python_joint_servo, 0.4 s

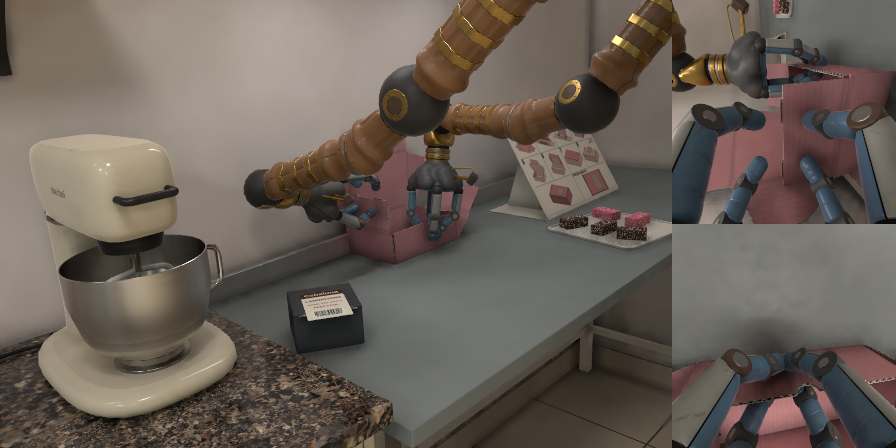R joints -44 35 64 72 -19 -93 -59, 703 -108 902, -2 21 -98, 72 68 13, 2, tips 0 -10 177, 10 -1 179, 0 12 177, -12 0 177. L joints 6 41 2 31 71 -92 -65, 777 46 1019, -2 -96 -28, -70 21 -68, 64, tips 0 42 178, 42 0 179, 0 -42 179, -42 0 179. Torso joints 605. Base. Camera -216 995 1351, 73 -63 -27, -67 -74 -8
right.servo_j([-0.763, 0.604, 1.117, 1.254, -0.335, -1.621, -1.029])
right.gripper.move(0.002)
right.move_thumb(0.000, -0.010, 0.177)
right.move_index(0.010, -0.001, 0.179)
right.move_middle(0.000, 0.012, 0.177)
right.move_ring(-0.012, 0.000, 0.177)
left.servo_j([0.098, 0.713, 0.028, 0.533, 1.244, -1.601, -1.142])
left.gripper.move(0.064)
left.move_thumb(0.000, 0.042, 0.178)
left.move_index(0.042, 0.000, 0.179)
left.move_middle(0.000, -0.042, 0.179)
left.move_ring(-0.042, 0.000, 0.179)
torso.move(0.605)
base.move(0.000, 0.000, 0.000)

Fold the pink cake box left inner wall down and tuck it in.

right.servo_j([-0.759, 0.599, 1.116, 1.245, -0.328, -1.599, -1.032])
right.gripper.move(0.000)
right.move_thumb(0.003, 0.016, 0.158)
right.move_index(-0.019, -0.001, 0.158)
right.move_middle(0.011, -0.007, 0.164)
right.move_ring(0.008, -0.012, 0.164)
left.servo_j([0.094, 0.702, 0.039, 0.543, 1.255, -1.592, -1.138])
left.gripper.move(0.065)
left.move_thumb(0.000, 0.043, 0.179)
